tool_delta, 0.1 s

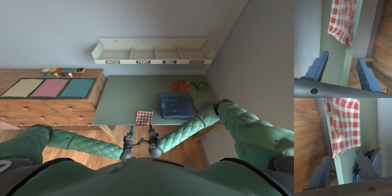R 33 808 301, -10 50 86, -9 -86 50, 49. L -125 829 300, 9 33 94, -9 94 -32, 55. Base. Head 0 52. Camera 1621, 0 79 61, 100 0 0

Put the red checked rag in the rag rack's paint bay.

R499482508485500498500 L518505507503500500501 B500500500
